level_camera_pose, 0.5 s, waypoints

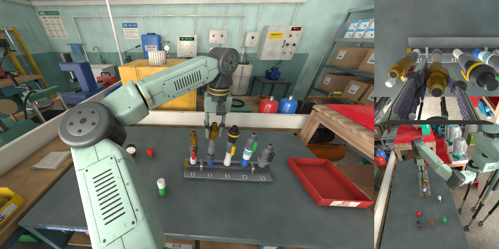R 101 301 422, 1 100 0, 100 -1 -6, 33. Base. Camera 519, 0 54 84, 100 0 0
R525575356501600500600499494033 B500500500

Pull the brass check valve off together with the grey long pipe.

R526572355501600500600499494024
